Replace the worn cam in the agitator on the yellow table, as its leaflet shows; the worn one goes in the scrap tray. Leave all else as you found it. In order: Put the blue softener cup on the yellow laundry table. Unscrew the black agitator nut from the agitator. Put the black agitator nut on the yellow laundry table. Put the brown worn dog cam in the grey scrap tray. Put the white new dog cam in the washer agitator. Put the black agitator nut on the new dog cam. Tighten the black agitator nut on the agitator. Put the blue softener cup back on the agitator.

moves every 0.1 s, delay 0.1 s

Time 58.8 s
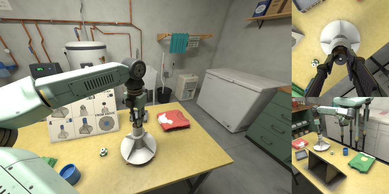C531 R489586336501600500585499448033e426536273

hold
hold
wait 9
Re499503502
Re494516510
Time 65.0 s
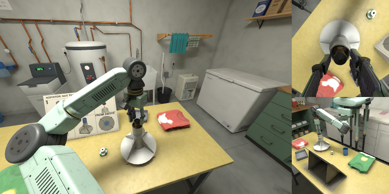C531 R488585337499600501415499552044e422567293

hold
R500500500500500500460
R500500500500500500460
R500500500500500500460
R500500500500500500461
R500500500
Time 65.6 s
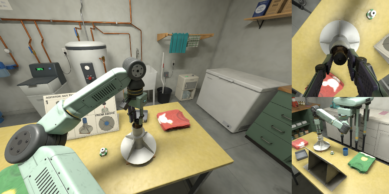C531 R488585336499600501415499552031e422567293

hold
hold
hold
R500500500
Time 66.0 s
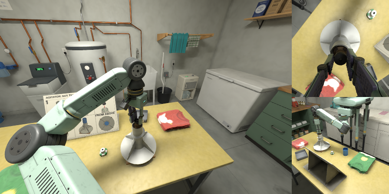C531 R488585336499600501415499552028e422567293

hold
hold
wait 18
R500500500500497500500
R500500500500485500500
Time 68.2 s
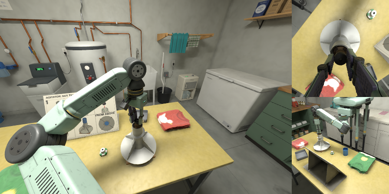C531 R489585336499600501415499552028e422567293

R500500500500472500500
R500500500500465500500
R500500500500463500500
R500500500500463500500
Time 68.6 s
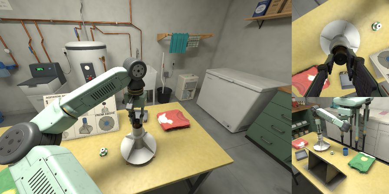C531 R489585336499600500401499516028e422563291

R500500500500464500500
R500500500500464500500
R500500500500463500500
R500500500500467500500
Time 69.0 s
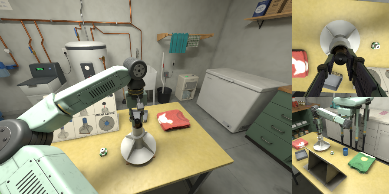C531 R489585336499600500407499464028e422556286

R500500500500480500500
hold
hold
R500500500500500500500
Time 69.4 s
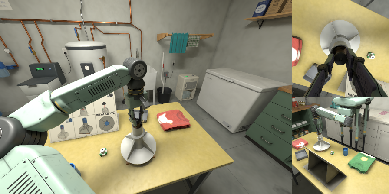C531 R489585336499600499418499443028e422552284

hold
R500499500
hold
R500500500
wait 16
R500500500500500500516
hold
hold
hold
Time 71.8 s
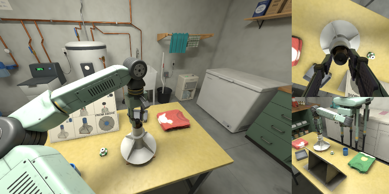C531 R489585336499600499418499443043e422552284

hold
hold
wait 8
R500500500500505500495
R500500500500511500500
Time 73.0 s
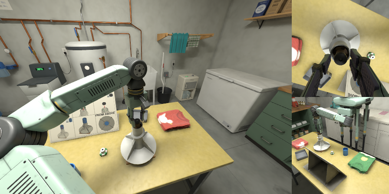C531 R489585336499600499418499443044e422552284

R500500500500515500500e500499500
R501500500500518500500e501494496
R501500500500520500500
R500500500500522499500e499506503
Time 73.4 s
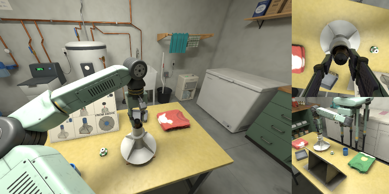C531 R489585336499600500407499463039e422552284

R500500501500522499500e499504502
R500500500500522500500e500495497
R500500500500521500500
R499499500500520500500e500502501
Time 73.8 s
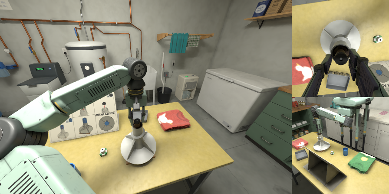C531 R489585336499600500400499493039e422553284

R500500500500517499500
R500499500500513500500e500498499
R500499500500507500500
R500500500500503500500
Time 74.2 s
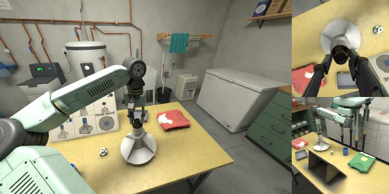C531 R489585336500600500401500515039e421554284

hold
hold
R500499500500500500485
hold
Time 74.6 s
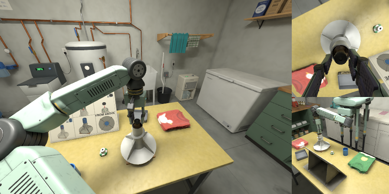C531 R489585336500600500401500516039e421553284

R500500500
hold
hold
hold
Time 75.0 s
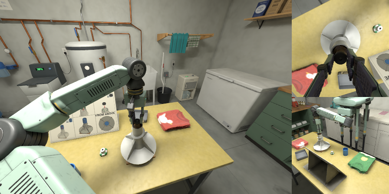C531 R489585337500600500401500516028e421553284

R500500500500498500500
R500500500500488500500
R500500500500475500500e502485490
R500500500500460500500
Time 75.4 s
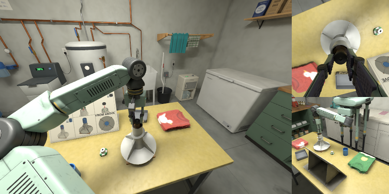C531 R489585336500600500400500505028e421553284

R500500500500449500500
R500500500500442500500e504484490
R500500499500442500500e501498499
R501500499500440500500e501498499
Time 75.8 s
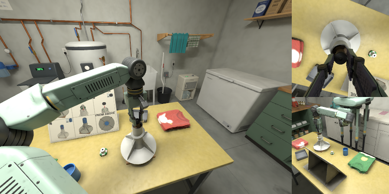C531 R489585336500600500421500439028e423544278

R501500499500440500500e501496498
R501500499500442500500e500499500
R501500499500441499500e499502502
R501500500500440499500e500501500
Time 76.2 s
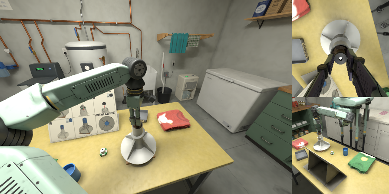C531 R489585336499600500493500400028e423543278

R502499500500441499500e501500500
R502499500500440500500e500502501
R501499500500442500500e499503502
R501499500500441499500e499501501
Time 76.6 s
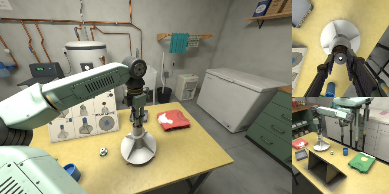C531 R489585336500600499570500428028e423543278

R501499500501441500500e499500500
R501499501501440500500e499502501
R501499501501440500500e500503502
R501499501500441500500e501497498
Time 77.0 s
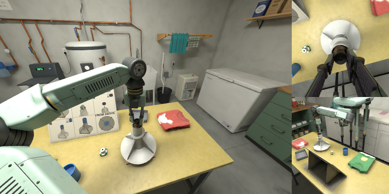C531 R489585336500600500600500503028e423544278

R501499501500441500500e501497498
R500499501501441500500e500499499
R500500501501443500500e500498499
R500500501500452500500e500501501
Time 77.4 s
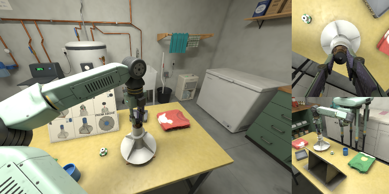C531 R489585337500600500566500575028e423543278

R500500501500464500500e500502501
R500500501500481500500
hold
hold
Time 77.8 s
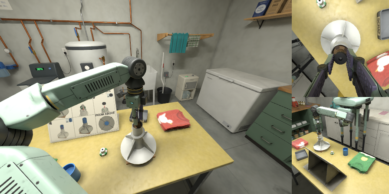C531 R489585337500600500528500596028e423543278

hold
hold
R500500501500500500514
R500500501500500500511
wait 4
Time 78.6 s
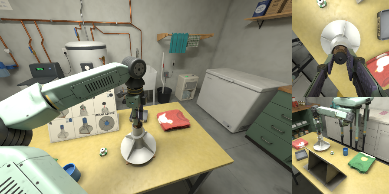C531 R489585337500600500528500596032e423543278

hold
hold
R499500500500506500500
R499500500500517500500
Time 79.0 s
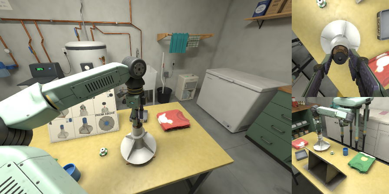C531 R489585337500600500528500596039e423543278

R500500500500532500500
R501500499500545500500
R501501500500553500500
R500501500500555500500e498515510
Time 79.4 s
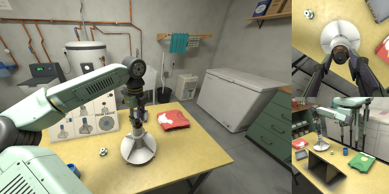C531 R489585337500600500570500571039e422549281

R500500500500557500500e500503502
R500500499500557500500e500496497
R500500499500556500500e500500500
R500500500500557500500e500500500
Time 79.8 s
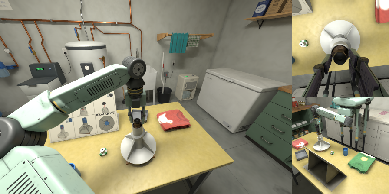C531 R490585336500600500600500499039e422552284

R500500500500556500500e500499499
R500500500500557500500e500500500
R500500500500555500500e500499499
R500501501500556500500e500498499
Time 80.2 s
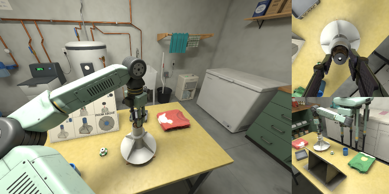C531 R489585336500600500570500428039e422552284

R500500501500556500500e499500500
R500500500500556500500e499500499
R500500500500556500500e499504502
R500500500500556500500e499502500
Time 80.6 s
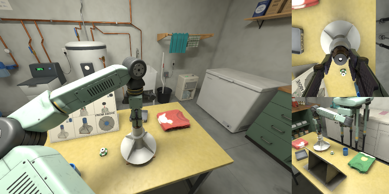C531 R489585336500600500498500400039e422552284

R500500500500557500500e500498498
R500501500500556500500e500500500
R500500500500555500500e500501501
R500500500499557500500e500497499
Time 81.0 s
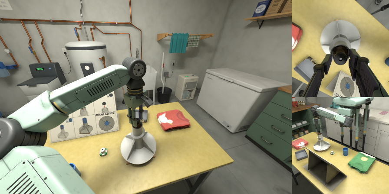C531 R489585336500600500428500431039e421553284

R500500500500557500500e500500500
R500500500500557500500e500500500
R500500500500550500500e500505503
R500500500500540500500e500500500
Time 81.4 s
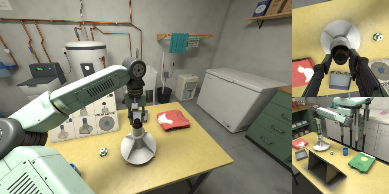C531 R489585336500600500400500503039e421553284

R500500500500527500500e501496498
R500500500500512500500
hold
hold
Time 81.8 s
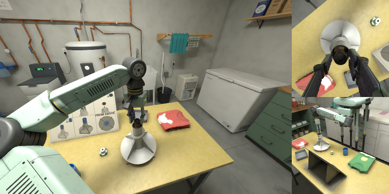C531 R489585336500600500406500535039e421552284

R500500500500500500485
hold
hold
hold
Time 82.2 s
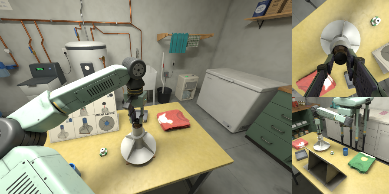C531 R489585336500600500406500535029e421552283

hold
R500500500500499500495
R500500500500498500500
R500500500500488500500
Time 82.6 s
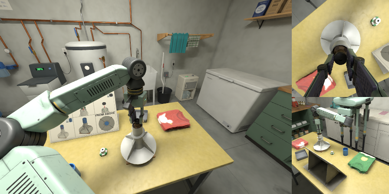C531 R489585336500600500406500534028e421552283

R500500500500476500500
R500500500500460500500e504477485
R500500500500448500500e505475484
R500500500500442500500e504484490
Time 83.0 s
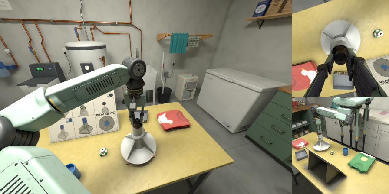C531 R489585336500600500400500494028e422547280

R500500500500442500500e501497498
R500500500500441500500e500502502
R500500500500442500500e500501501
R501500500500442500500e500499500
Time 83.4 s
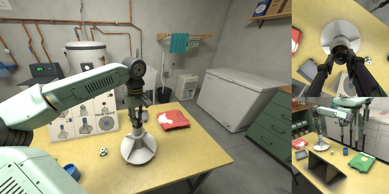C531 R489585336500600500437500422028e423544278

R501500500500441500500e500501501
R501500500500440500500e499503502
R501500500500441500500e500501501
R501500500500441500500e500499499
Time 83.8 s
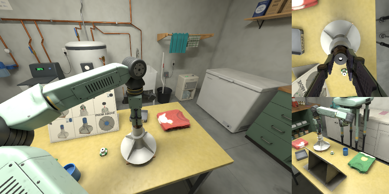C531 R489585336500600500514500401028e423544278

R501500500500440499500e500499499
R501500500500442499500e500498498
R501500500500442500500e500499499
R501500501500442500500e500502501
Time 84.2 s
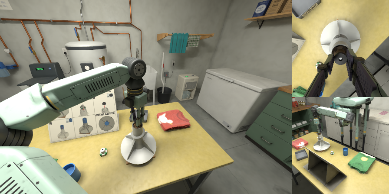C531 R489585336500600500583500444028e423543278

R501500501500440500500e499504502
R501500501501441500500e499501501
R501500501501441500500e500500500
R501500501500441500500e499501501
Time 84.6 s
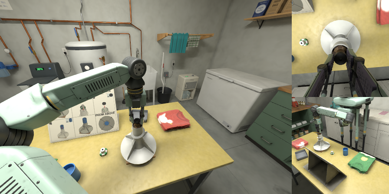C531 R489585336500600500597500524028e423544278

R501500501500442500500e500503502
R501500501500442500500e501497499
R500500501500443500500e501498499
R500500501500453500500e501496498
